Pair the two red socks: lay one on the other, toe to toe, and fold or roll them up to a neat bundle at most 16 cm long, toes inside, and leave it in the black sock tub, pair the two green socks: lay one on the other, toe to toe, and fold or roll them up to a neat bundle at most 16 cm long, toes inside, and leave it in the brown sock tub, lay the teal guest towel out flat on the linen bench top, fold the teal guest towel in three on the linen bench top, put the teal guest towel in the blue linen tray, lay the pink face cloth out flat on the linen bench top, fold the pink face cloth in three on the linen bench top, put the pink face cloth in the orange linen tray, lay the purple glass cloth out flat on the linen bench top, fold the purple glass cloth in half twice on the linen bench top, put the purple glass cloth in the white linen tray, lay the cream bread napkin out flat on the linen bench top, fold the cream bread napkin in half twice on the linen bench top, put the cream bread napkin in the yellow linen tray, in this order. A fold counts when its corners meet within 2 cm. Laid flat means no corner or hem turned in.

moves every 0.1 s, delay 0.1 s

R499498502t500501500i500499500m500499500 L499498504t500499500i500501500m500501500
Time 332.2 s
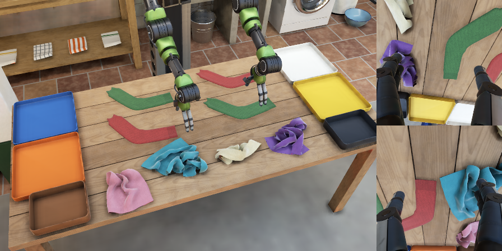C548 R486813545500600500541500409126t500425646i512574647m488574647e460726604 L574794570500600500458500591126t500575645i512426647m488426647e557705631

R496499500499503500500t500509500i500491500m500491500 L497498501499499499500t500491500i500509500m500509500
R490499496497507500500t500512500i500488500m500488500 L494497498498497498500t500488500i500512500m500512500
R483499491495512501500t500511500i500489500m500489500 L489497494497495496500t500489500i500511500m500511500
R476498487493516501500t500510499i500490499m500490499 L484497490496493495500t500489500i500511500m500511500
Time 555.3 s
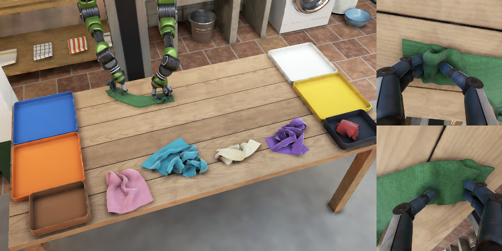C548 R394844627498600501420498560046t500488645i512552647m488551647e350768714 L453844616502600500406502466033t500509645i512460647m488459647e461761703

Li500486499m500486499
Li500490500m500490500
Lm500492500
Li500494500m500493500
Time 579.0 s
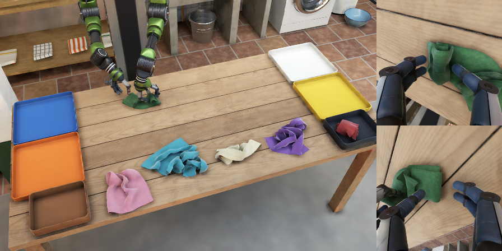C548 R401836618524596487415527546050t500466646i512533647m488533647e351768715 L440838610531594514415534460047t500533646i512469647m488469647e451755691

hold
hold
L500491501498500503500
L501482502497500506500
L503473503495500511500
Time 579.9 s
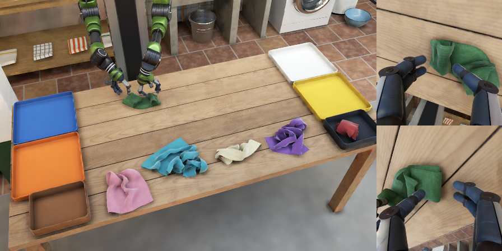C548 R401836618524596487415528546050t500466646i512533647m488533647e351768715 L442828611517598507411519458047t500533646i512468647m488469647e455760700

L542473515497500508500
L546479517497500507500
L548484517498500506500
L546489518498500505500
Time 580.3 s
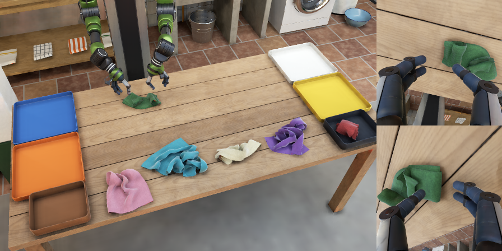C548 R401836618524596487415527546050t500466646i512533647m488533647e351768715 L453819615506600502410507458047t500533646i512468647m488469647e460763708

L543492516498500504500
L535496514499500503500
L527497511499500502500
L517498507
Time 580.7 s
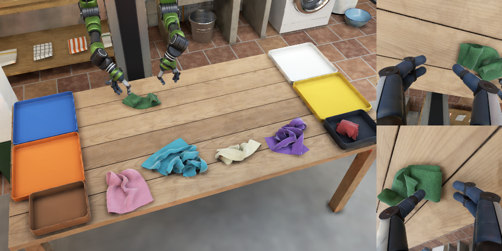C548 R401836618524596487415527546050t500466646i512533647m488533647e351768715 L467816620501600500409501458047t500533646i512468647m488469647e464764712

hold
hold
hold
hold
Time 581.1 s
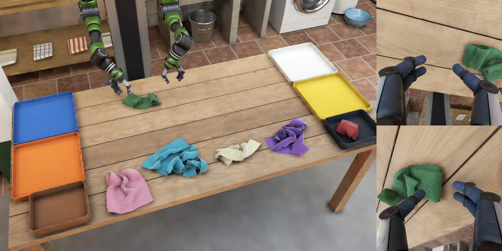C548 R401836618524596487415527546050t500466646i512533647m488533647e351768715 L471816622500600499409500458047t500533646i512468647m488469647e465764713

R503501500
R507502499501501501500
R512505497501503502500
R514508496502504503500
R513513496502504504500
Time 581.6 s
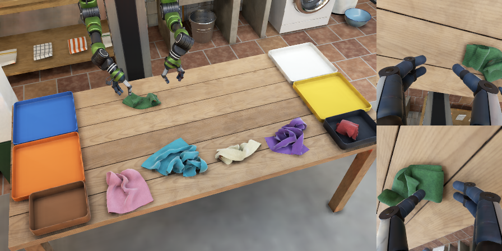C548 R403836617523596487416526547050t500466646i512533647m488533647e351768714 L471816622500600499409500458047t500533646i512468647m488469647e465764713

R511515496502503504500
R507514497
R504511499501501502500
hold
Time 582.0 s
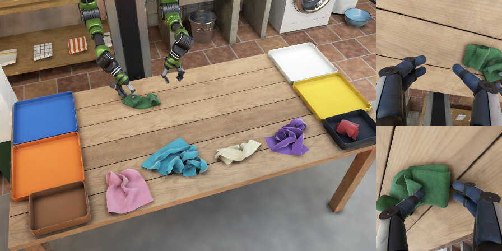C548 R407841616519598489416522550050t500466646i512533647m488533647e352768709 L471816622500600499409500458047t500533646i512468647m488469647e465764713

R501503501
hold
hold
hold
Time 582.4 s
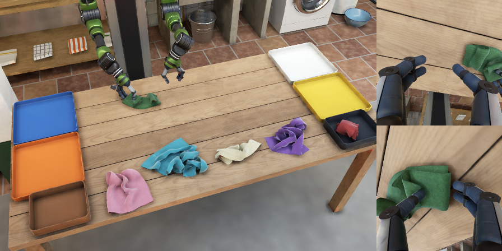C548 R407843616517598489416521551050t500466646i512533647m488533647e352768708 L471816622500600499409500458047t500533646i512468647m488469647e465764713

R501500499500500501500t500505500i500495500m500495500
R503500498501500502500
R506501497502500503500t500505500i500495500m500495500
R508502496503500504500t500505500i500495500m500495500
R507502497503500504500t500505500i500495500m500495500
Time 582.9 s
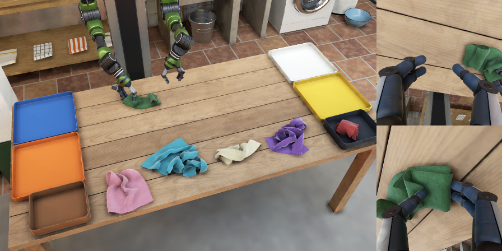C548 R409843615515598490416518551041t500471646i512528647m488529647e353768707 L471816622500600499409500458047t500533646i512468647m488469647e465764713

R506501497502500503500t500505500i500495500m500495500
Rt500505500i500495500m500495500
Rt500505500i500495500m500495500
Rt500505500i500495500m500495500
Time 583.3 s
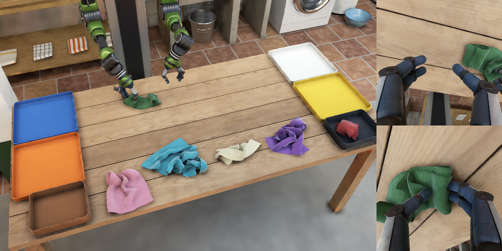C548 R410844614512599492416514552029t500477646i512522647m488523647e354768704 L471816622500600499409500458047t500533646i512468647m488469647e465764713

Rt500505500i500494500m500495500
Rt500505500i500494500m500495500
Rt500506500i500494500m500495500
Rt500506500i500494500m500495500
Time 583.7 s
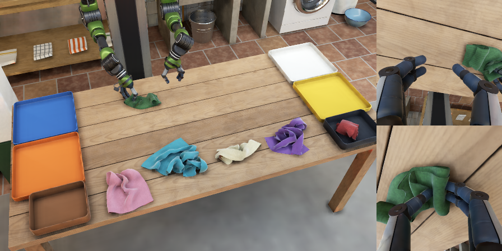C548 R410844614512599492416514552019t500481646i512516647m488518647e354768703 L471816622500600499409500458047t500533646i512468647m488469647e465764713

Rt500506500i500494500m500495500
Rt500507500i500494500m500494500
Rt500502499i500493499m500494499
Ri500493499m500494500
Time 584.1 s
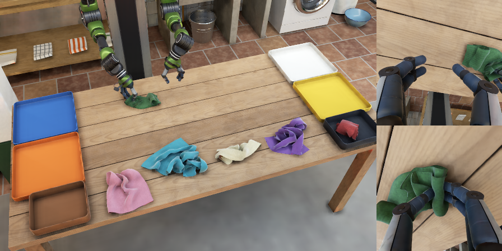C548 R411843614512599492416515552009t500485647i512511648m488513647e354768703 L472816622500600499409500458047t500533646i512468647m488469647e465764713

Ri500493499m500494500
Ri500493499m500494499
Ri500493499m500493499
Rt500502499i500493499m500493499
Rm500493499
Ri500496498m500497499
Rt500507498i500494497m500495498
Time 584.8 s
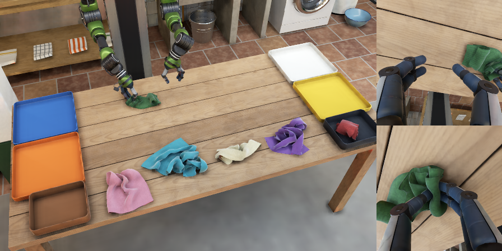C548 R410844614512599492416514552006t500482646i512504648m488506648e354768703 L471816622500600499409500458047t500533646i512468647m488469647e465764713

Rt500511496i500492496m500493496
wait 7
R501495500501499502500 L502499503
R503489499503498505500 L506499505
R506480498505497508500 L511498508
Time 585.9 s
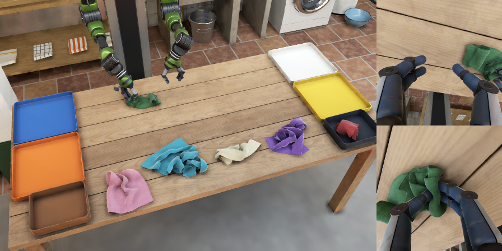C548 R410843614512599493415514551004t500483646i512504647m488505647e354768703 L472816622500600499409500458047t500533646i512468647m488469647e465764713

R508474497506496511500 L516498510
R511473496507493513500 L520497513
R514474495506489514500 L523496514
R517476494506486514500 L525496516
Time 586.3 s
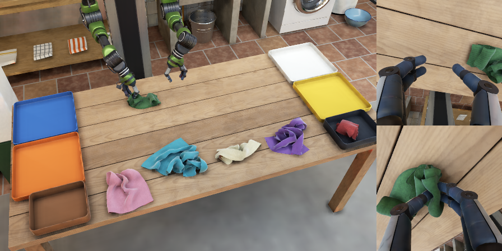C548 R412837613502600499412502548004t500483646i512504647m488505647e357768698 L476815625500600499409500458047t500533646i512468647m488469647e466765715

R519479494506485514500 L527496516
R521484494506484514500 L527496517
R522488496506483514500 L527496518
R522492497504482513500 L526496517
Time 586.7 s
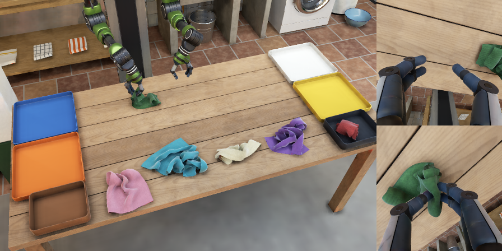C548 R418830611486599504407485533004t500484645i512504648m488505647e364766688 L484814629500600499409499458047t500533646i512468647m488469647e467765717

R522495498502481512500 L525496516
R521498500501481511500 L524496515
R521500500501480510500 L523496515
R521500502501480510500 L522496515
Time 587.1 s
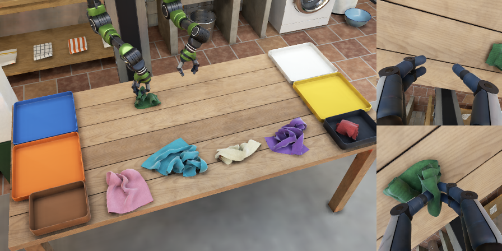C548 R425828610471596503405471513004t500484645i512504648m488505647e372763680 L493813635500600499409499458047t500533646i512468647m488469647e469766719

R522500502500480510500 L522496514
R523501503500480510500 L521497513
R524502504500480510500 L520497513
R525506505499480509500 L519497513
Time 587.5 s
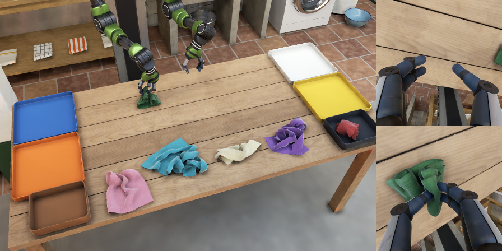C548 R432829610460592495409460492004t500484645i512504648m488505647e380760676 L500812639500600499409499458047t500533646i512468647m488469647e470766720

R525510506498481509500 L519496512
R522514506498482508500 L518497511
R518516506498484507500 L516497510
R512516505499488504500 L513498509
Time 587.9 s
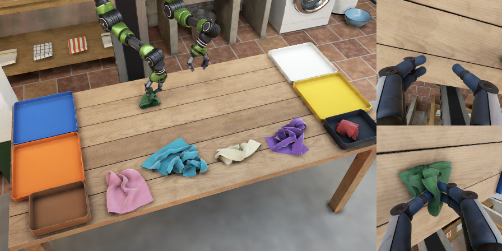C548 R440832612453587484417450474004t500484645i512504648m488505647e389755673 L506812643500600499409499458047t500533646i512468647m488469647e472765721

R507514504499492502500 L509498508
R502509502
hold
R499501501500499499500 L500499501
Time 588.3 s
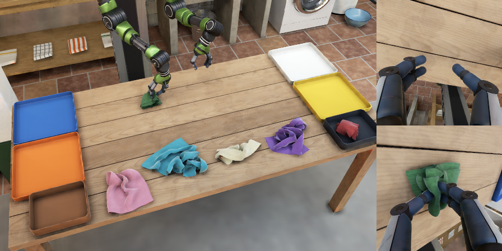C548 R443836613451584478423446466004t500484645i512504648m488505647e393753672 L510811645500600499409500458047t500533646i512468647m488469647e473765721

hold
hold
hold
hold
hold
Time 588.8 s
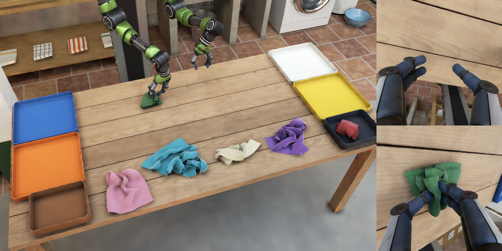C548 R443837613452585478423447465004t500484645i512504648m488505647e393753672 L511811645500600499409500458047t500533646i512468647m488469647e473765721

L498499501
R497500500 L497498500
hold
hold
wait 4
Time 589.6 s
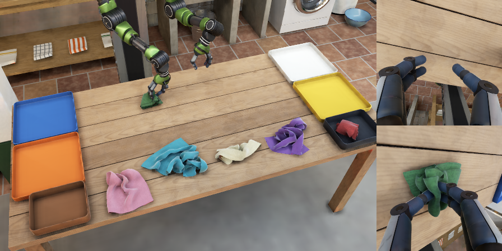C548 R443837613452585478423447465004t500484645i512504648m488505647e393753672 L510811645500600499409500458047t500533646i512468647m488469647e473765721

R500499502t500507498i500495497m500496498
R502498502501500499500t500499499i500506499m500507500
R504496503501500498500t500490500i500519499m500518500
R506495504t500487500i500522499m500521500
R505495504501500498500t500488501i500520500m500519500
R504496503501500498500t500494500i500510500m500510500
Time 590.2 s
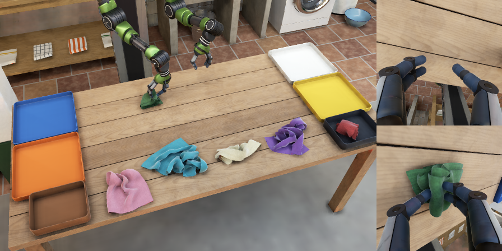C548 R444836613453586479422448465025t500476645i512518647m488519647e393753672 L510811645500600499409500458047t500533646i512468647m488469647e473765721

Rt500498500m500504500
hold
R499499501
hold
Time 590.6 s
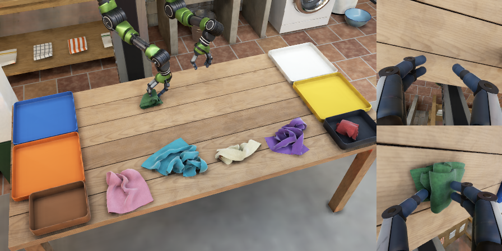C548 R445836614454587479421450464040t500471645i512528647m488528647e393753672 L510811645500600499409500458047t500533646i512468647m488469647e473765721

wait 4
R504496503500500498500t500492500i500509500m500508500
R509493505502500495500t500483500i500517500m500517500
R512486507504500491500t500476500i500524500m500524500
R511480507506500487500t500473500i500527500m500527500
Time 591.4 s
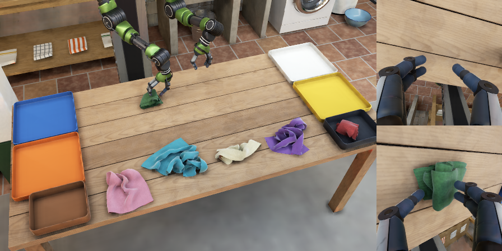C548 R447834615457588480420453464062t500460646i512539647m488539647e393753673 L510811645500600499409500458047t500533646i512468647m488469647e473765721

R504476504507501483500t500475500i500523500m500527499
R495474501508502481500t500480500i500522500m500520500
R486478498508504480500t500487500i500515499m500514499
R481484496508505480500t500492499
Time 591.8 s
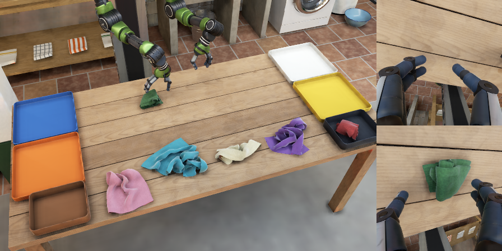C548 R449827616473596488412471461122t500430646i512569647m488569647e387757675 L510811645500600499409500458047t500533646i512468647m488469647e473765721

R476491494507505481500
R473495494506506483500
R475498494505505487500
R479500496504504490500
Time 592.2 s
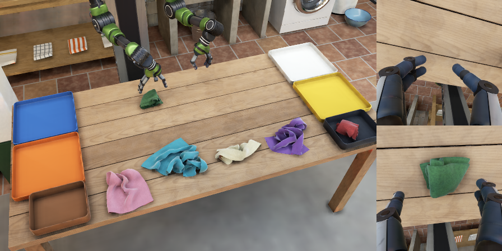C548 R442824614493600497406492465126t500425645i512574647m488574646e377761677 L510811645500600499409500458047t500533646i512468647m488469647e473765721

hold
R493500499
hold
hold
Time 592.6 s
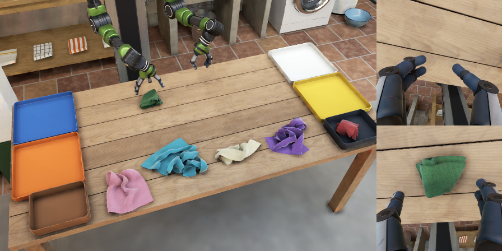C548 R438825613500600500405500468126t500425645i512574647m488574646e372763678 L510811645500600499409500458047t500533646i512468647m488469647e473765721

hold
R499506499500503500500
R500514497500507500500
R500524495500510500500
R501531495500512500500
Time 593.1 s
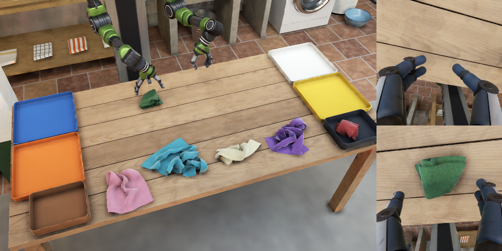C548 R438826613500600500404500470126t500425645i512574647m488574646e372762678 L510811645500600499409500458047t500533646i512468647m488469647e473765721

R500536497500510500500
R500537499
R499531500
R499523500
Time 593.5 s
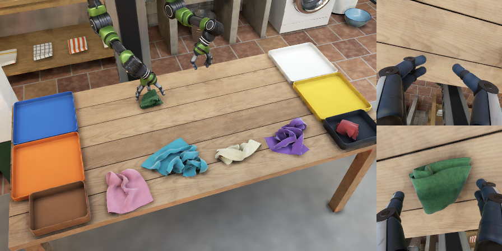C548 R439837611499600501402499481126t500425645i512574647m488574646e373762677 L510811645500600499409500458047t500533646i512468647m488469647e473765721

R499514501499500499500
hold
R499502501
hold
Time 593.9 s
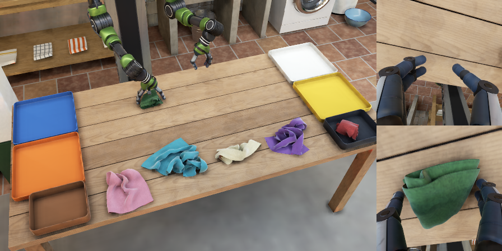C548 R439843611500600500402500482126t500425645i512574647m488574646e374761676 L510811645500600499409500458047t500533646i512468647m488469647e473765721

hold
Rt500505500i500496500m500495500
Rt500513500i500488500m500488500
Ri500488500m500488500
Rt500512500i500489500m500489500
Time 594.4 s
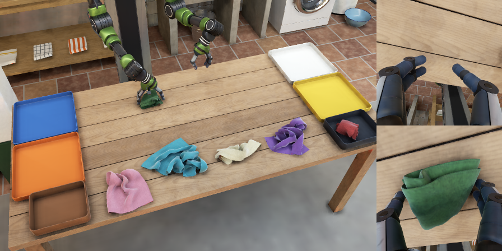C548 R439844611500600500402500482121t500430646i512568647m488568647e374761676 L510811645500600499409500458047t500533646i512468647m488469647e473765721

Rt500512500i500489500m500489500
Rt500512500i500489500m500488500
Rt500512500i500489500m500489500
Rt500512500i500489500m500488500
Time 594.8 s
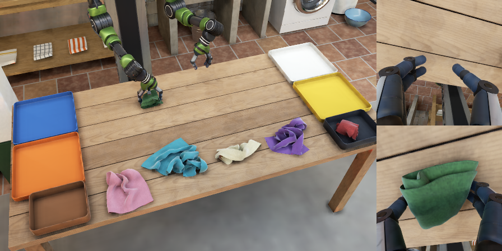C548 R439844611500600500402500481091t500446646i512554647m488553647e374761676 L510811645500600499409500458047t500533646i512468647m488469647e473765721

Rt500512500i500488500m500488500
Rt500512500i500488500m500488500
Rt500512500i500488500m500488500
Rt500512500i500488500m500488500
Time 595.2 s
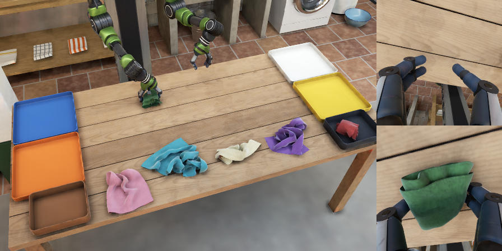C548 R439844611500600500402500481064t500460646i512541647m488540647e374761676 L510811645500600499409500458047t500533646i512468647m488469647e473765721

Rt500512500i500488500m500488500
Rt500513500i500488500m500488500
Rt500513500i500487500m500487500
Rt500506500i500488500m500492500
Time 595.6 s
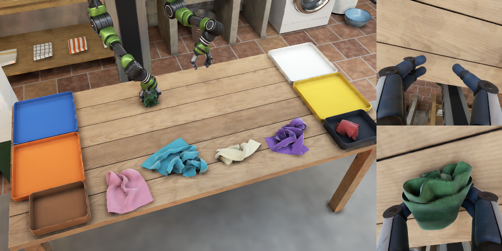C548 R439844611500600500402500481037t500474646i512528647m488527647e374761676 L510811645500600499409500458047t500533646i512468647m488469647e473765721

Rt500506499i500494499m500494499
Rt500503499i500498499m500497499
Rt500507498i500497498m500495498
Rt500509497i500494498m500493498
